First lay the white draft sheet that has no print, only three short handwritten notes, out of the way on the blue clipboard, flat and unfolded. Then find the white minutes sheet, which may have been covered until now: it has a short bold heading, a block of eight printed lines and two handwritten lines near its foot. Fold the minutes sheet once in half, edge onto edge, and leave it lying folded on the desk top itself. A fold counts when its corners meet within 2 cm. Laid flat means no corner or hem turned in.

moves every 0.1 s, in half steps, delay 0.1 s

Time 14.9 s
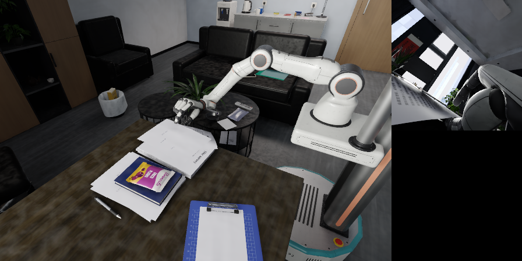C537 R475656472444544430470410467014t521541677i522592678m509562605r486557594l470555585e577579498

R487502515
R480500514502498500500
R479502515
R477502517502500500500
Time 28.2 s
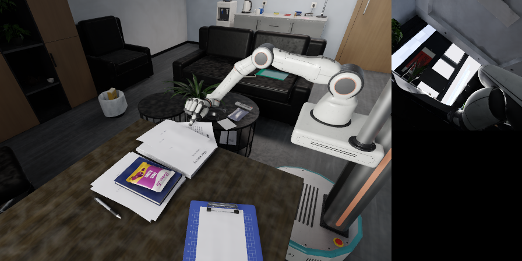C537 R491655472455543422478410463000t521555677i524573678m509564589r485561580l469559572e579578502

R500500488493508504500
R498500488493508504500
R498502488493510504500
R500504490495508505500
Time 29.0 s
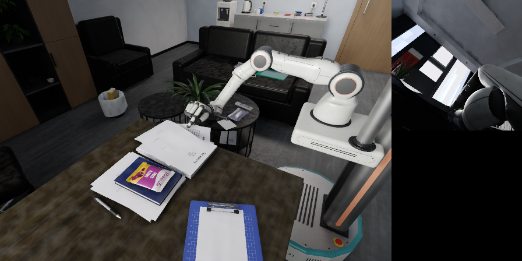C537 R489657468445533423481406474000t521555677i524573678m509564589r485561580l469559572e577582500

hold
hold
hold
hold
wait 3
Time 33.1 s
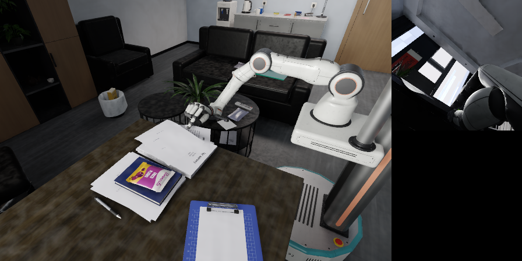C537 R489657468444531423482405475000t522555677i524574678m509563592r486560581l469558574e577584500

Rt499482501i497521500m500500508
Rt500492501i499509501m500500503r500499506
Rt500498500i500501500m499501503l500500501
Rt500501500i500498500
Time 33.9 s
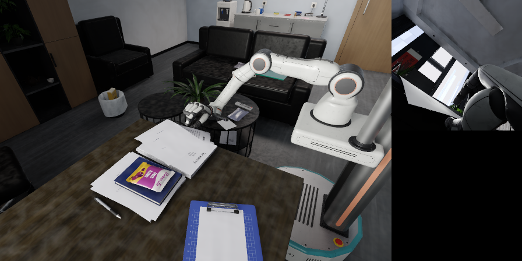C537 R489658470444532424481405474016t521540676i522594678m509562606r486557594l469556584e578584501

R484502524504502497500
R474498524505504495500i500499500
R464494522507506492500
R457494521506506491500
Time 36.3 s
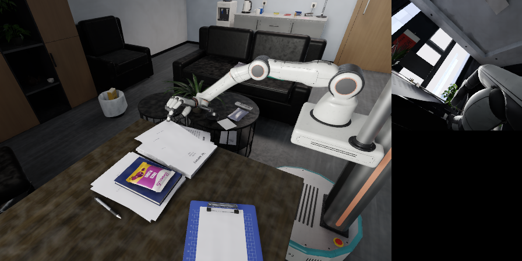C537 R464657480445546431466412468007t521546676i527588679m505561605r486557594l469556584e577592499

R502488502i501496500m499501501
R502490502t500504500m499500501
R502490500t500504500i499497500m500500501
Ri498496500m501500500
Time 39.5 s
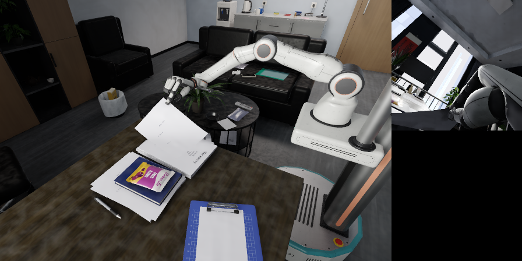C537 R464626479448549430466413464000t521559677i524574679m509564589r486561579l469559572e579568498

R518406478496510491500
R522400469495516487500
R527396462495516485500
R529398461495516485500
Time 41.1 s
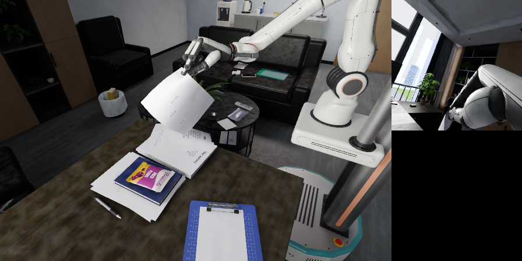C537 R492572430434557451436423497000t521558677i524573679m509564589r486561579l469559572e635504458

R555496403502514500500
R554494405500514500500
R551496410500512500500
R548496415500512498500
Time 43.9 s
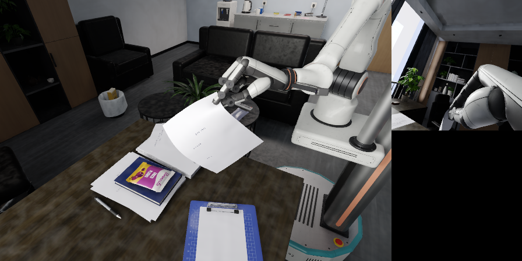C537 R517572376422557473438423517000t521558677i524573679m509564589r486561579l469559572e649502451

R491524398500510500500
R483528399500508500500
R481528400500508500500
R479528400500508500500
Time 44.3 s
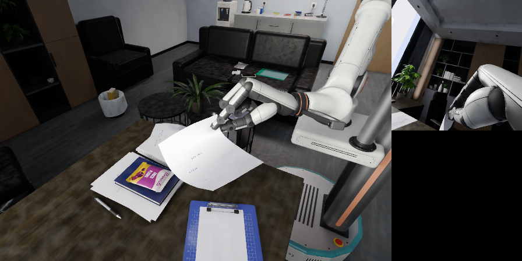C537 R514578354420557480440423521000t521558677i524573679m509564589r486561579l469559572e637506433

R479528398498508500500
R479530400498508500500
R479528400498508502500
R480528402500510502500
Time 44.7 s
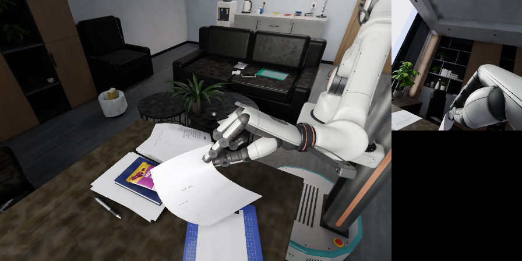C537 R509584332419557486441423526000t521558677i524573679m509564589r486561579l469559572e627517413

R480528402500508500500
R478526404498508500500
R479522410498508502500
R483524420498506502500
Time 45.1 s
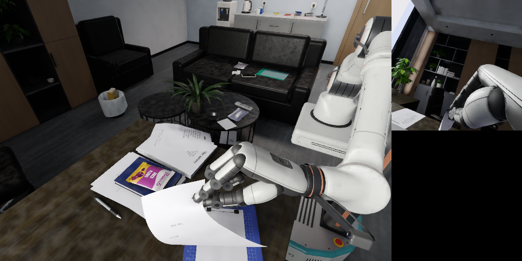C537 R503591310419558493443424530000t521558677i524573679m509564589r486561579l469559572e621535395

R488526431498506502500
R490530443498504502500
R500538461498502502500
R510546480496502503500
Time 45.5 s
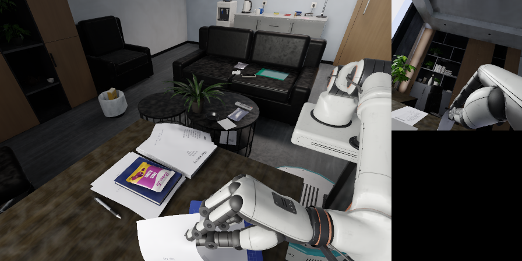C537 R501598296418558497445424533000t521558677i524573679m509564589r486561579l469559572e617557382

R519552504
R525560523498498502500
R532560536
R535558540
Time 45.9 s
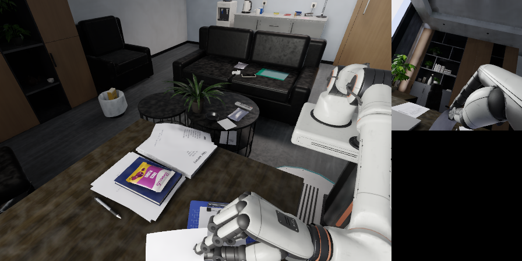C537 R506610297417556497446423534000t521558677i524573679m509564589r486561579l469559572e618562379

R537554541
R537550541501502496500
R537546541
R538544543501502496500
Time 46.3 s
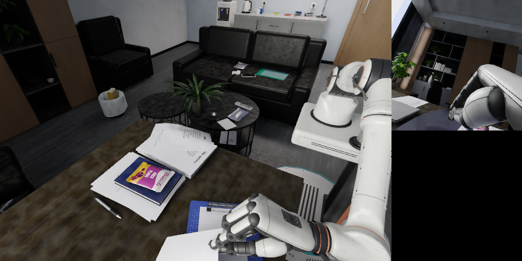C537 R514623305418557496445424534000t521558677i524573679m509564589r486561579l469559572e621556381

R538542543499502494500
R538540543501504494500
R535536542501504496500
R535538540501502496500
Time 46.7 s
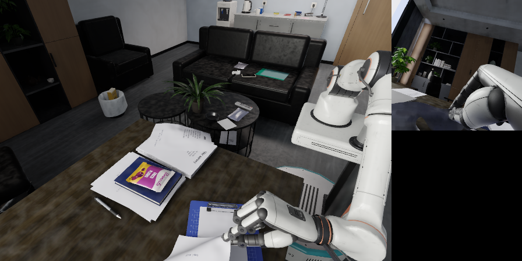C537 R523632314420559496443425534000t521559677i524573679m509564589r486561579l469559572e623552382

R535536540501502494500
R535534540499502494500
R532534538499502494500
R532534536501502494500
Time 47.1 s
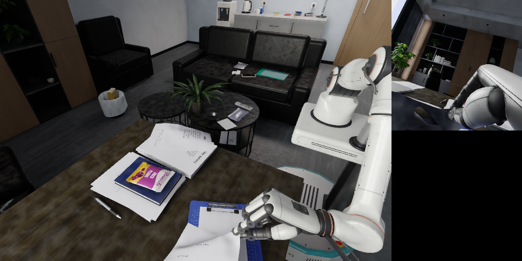C537 R530639321421561496441427534000t521559677i524574679m509564589r486561579l469559572e626549382

R532532536501502494500
R532530536
R530532535501500494500
R529530533501500494500
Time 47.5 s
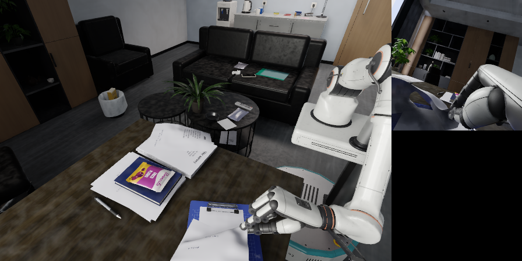C537 R538648330423564496439429535000t521559677i524574679m509564589r486561579l469559572e628548382

R527524531499502494500
R525520530500502492500
R522518526500502492500
R519514523500500492500
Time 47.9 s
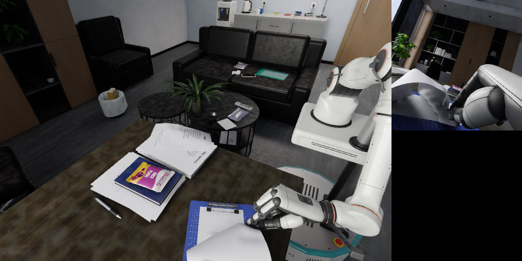C537 R544653336427568496435432535000t521559677i524574679m509564589r486561579l469559572e630546382

R511508514
hold
R500500502500502498500
hold
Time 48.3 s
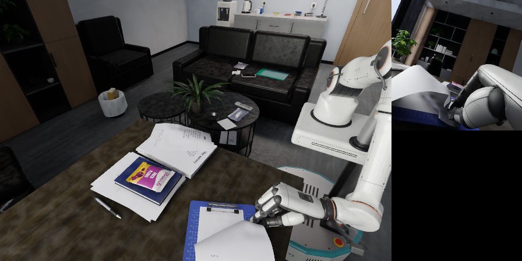C537 R546655338428570496434434535000t521559677i524574679m509564589r486561579l469559572e631545383

hold
hold
hold
hold
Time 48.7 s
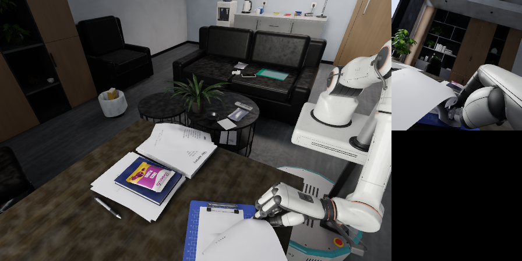C537 R546655338429570496434434535000t521559677i524574679m509564589r486561579l469559572e631545383

hold
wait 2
R482478504500498502500
R467456507499498506500
R459446511499498506500
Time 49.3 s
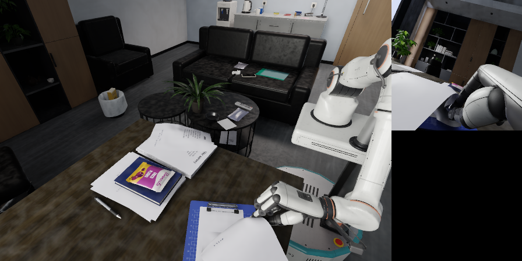C537 R543652338428569496434433534000t521559677i524574679m509564589r486561579l469559572e631544384

R461448510499496506500
R459448509499496506500
R459450509500498508500
R460448506500498508500
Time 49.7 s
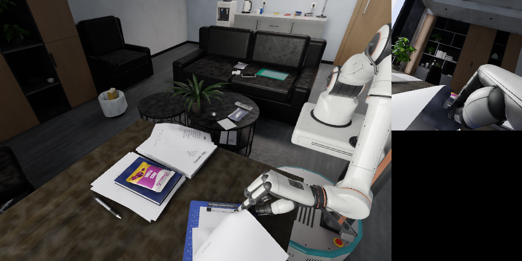C537 R534641340425566494436430533000t521559677i524574679m509564589r486561579l469559572e627538389

R462444502499496506500
R459442498499496506500
R458440492499498506500
R458438486499500506500
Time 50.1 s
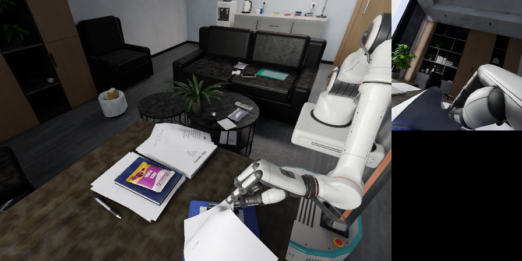C537 R525629339422562492439427531000t520559677i524573679m509564589r486561579l469559572e625533395

R457434480
R456432476499498504500
R458432474
R457432472499498504500
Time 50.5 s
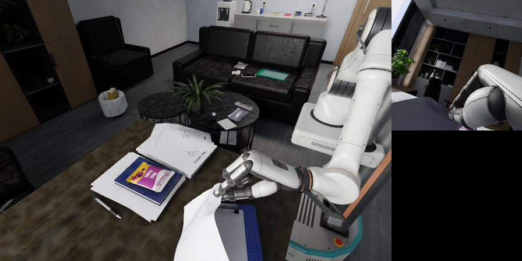C537 R516615335420560492441426531000t520559677i524573679m509564589r486561579l469559572e623530398

R457432472
R455434471499498504500
R456436466499498504500
R456444464
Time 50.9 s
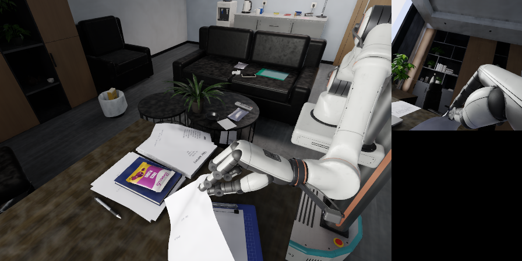C537 R505600328419558492442424530000t520558677i524573678m509564589r486561579l469559572e621529400

R455450462
R452452457499498504500
R453458452
R453464452
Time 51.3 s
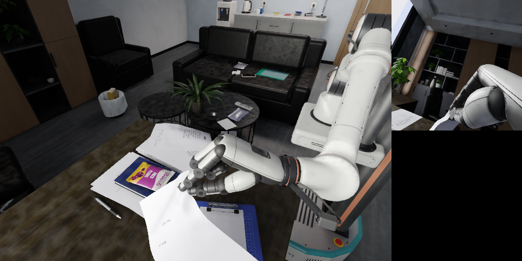C537 R495590319418557492443423530000t520558677i524573678m509564589r486561579l469559572e618534398

R453464452
R453466452
R456468454499498504500
R473480471
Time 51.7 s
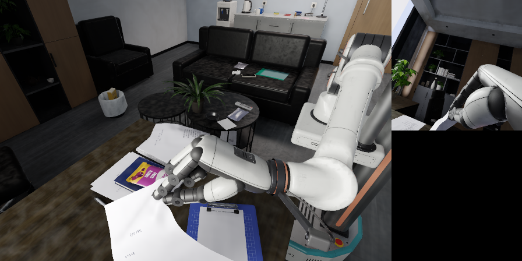C537 R484582308418557492443423530000t520558677i524573678m509564589r486561579l469559572e612544392

hold
hold
R502500502
hold
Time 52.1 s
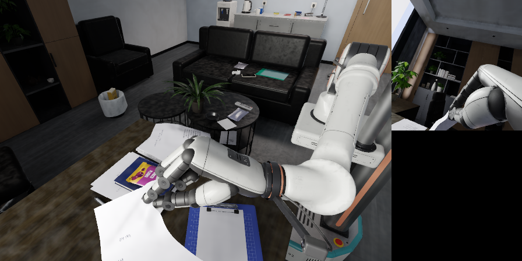C537 R482581306418556492444423530000t520558677i524573678m509564589r486561579l469559572e610549390

hold
R500500502498500500500
R500500500
hold
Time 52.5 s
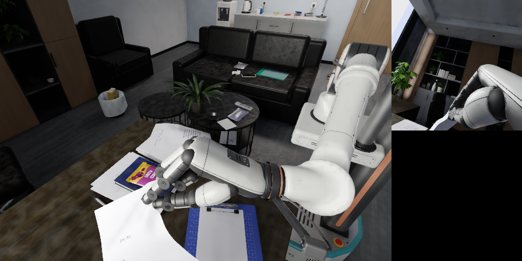C537 R482581305417556491444423530000t520558677i524573678m509564589r486561579l469559572e610549390

hold
hold
hold
hold
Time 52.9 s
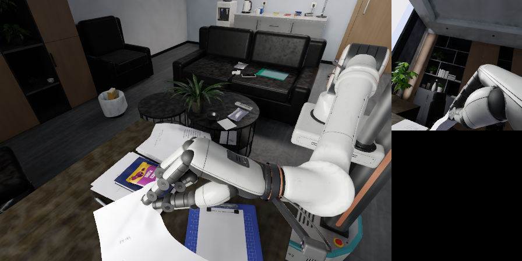C537 R482581305417556491444423530000t520558677i524573678m509564589r486561579l469559572e610550390

hold
hold
hold
hold
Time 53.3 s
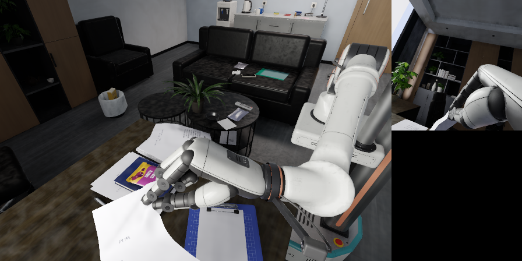C537 R482581305417556491444423530000t520558677i524573678m509564589r486561579l469559572e610550390

hold
hold
hold
hold
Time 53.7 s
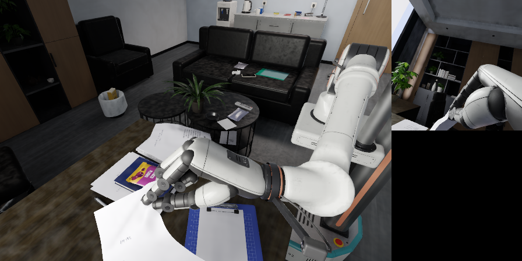C537 R482581305417556491444423530000t520558677i524573678m509564589r486561579l469559572e610550390

hold
hold
hold
hold
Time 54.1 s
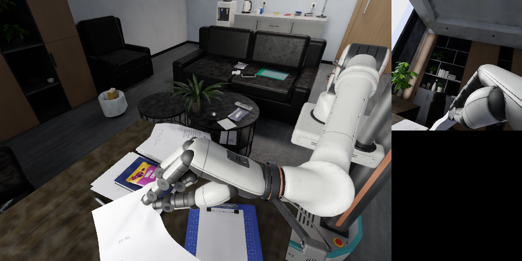C537 R482581305417556491444423530000t520558677i524573678m509564589r486561579l469559572e610550390

hold
hold
hold
hold
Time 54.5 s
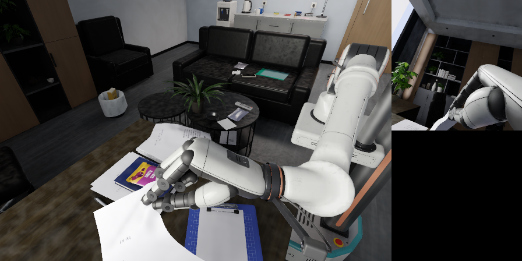C537 R482581305417556491444423530000t520558677i524573678m509564589r486561579l469559572e610550390

hold
hold
hold
R516522519500506502500
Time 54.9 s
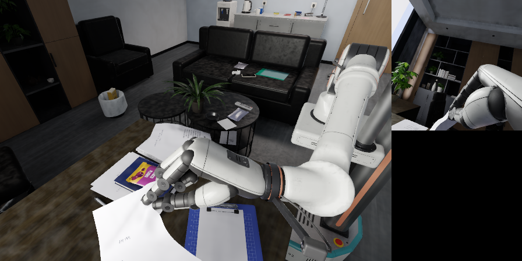C537 R482581305417556491444423530000t520558677i524573678m509564589r486561579l469559572e610550390

R530546535501510504500
R537558539501512504500
R535556540501514504500
R534558538501514504500
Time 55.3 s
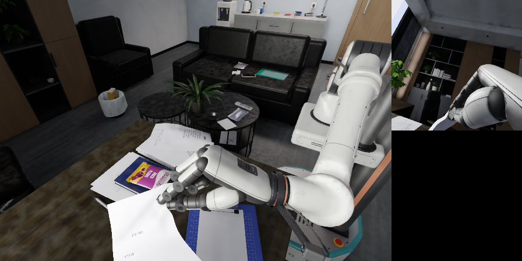C537 R488590312416554496448421534000t521558678i524573678m509564589r486561579l469559572e612548390

R536560535500512502500
R538560533502508500500
R539560531502506500500
R539560531500506500500
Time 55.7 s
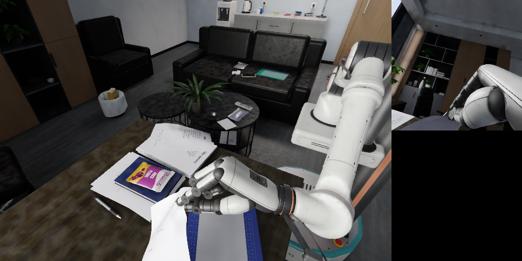C537 R495603319415552501452420536000t521558678i524573678m509564589r486561579l469559572e614548389

R541560528500506500500
R541558528502506500500
R541560528502506500500
R539560529
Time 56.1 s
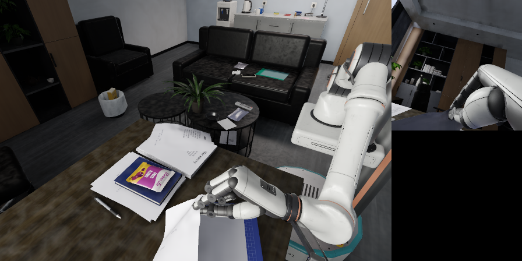C537 R504616324415552504453420538000t521558678i524573678m509564589r486561579l469559572e616549387

R538558525500506498500
R540554524
R541552522
R541548520499504496500
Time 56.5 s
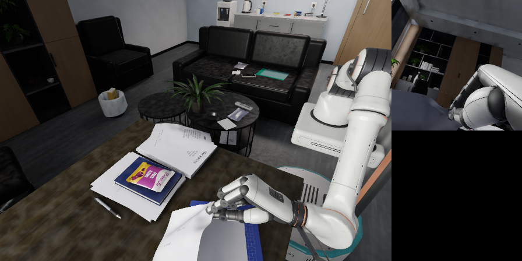C537 R513629330415553506453421539000t521558677i524573678m509564589r486561579l469559572e618551385

R542546518500502492500
R542542516500500492500
R542538516498500492500
R542536514498500490500
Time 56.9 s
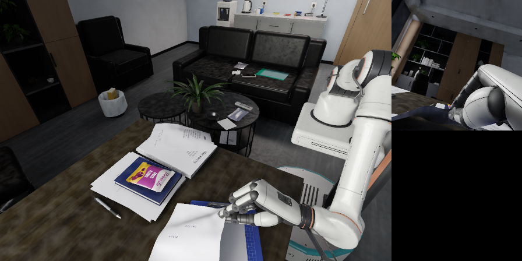C537 R522639333417556505450423539000t521558677i524573679m509564589r486561579l469559572e621552383

R542536514498498490500
R539534512498498490500
R539532510500498490500
R537528509500498490500
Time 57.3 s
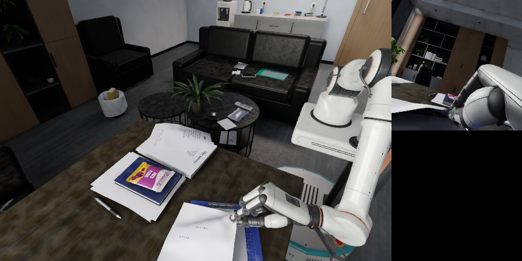C537 R531647335421562503444427539000t521559677i524574679m509564589r486561579l469559572e624551382

R537526509498498490500
R534518507498498492500
R534516507500498490500
R531514504498498490500
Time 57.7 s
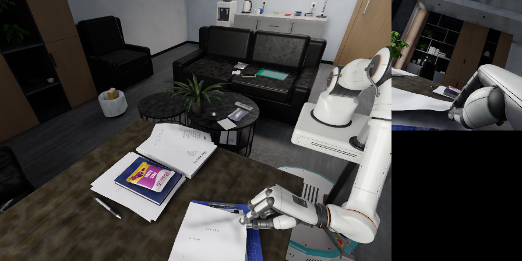C537 R538652336425566501440430539000t520559677i524574679m509564589r486561579l469559572e628549382

R529512504498498490500
R517506505
hold
hold
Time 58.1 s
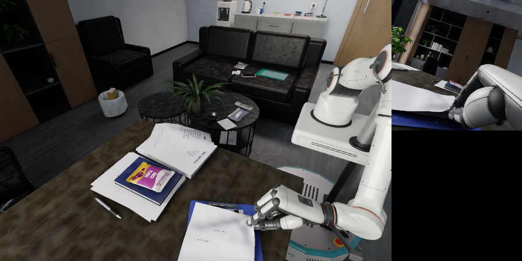C537 R544655336428570500435434539000t520559677i524574679m509564589r486561579l469559572e630547382

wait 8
Rt505536484i507465483m500500501r500500501l500500501
Rt503517492i503484492m500498506r500498505l502498503
Rt502493498i499510500m500497511r500495508l501498506
Rt502484500i498517500m500499509r500497512l501498507
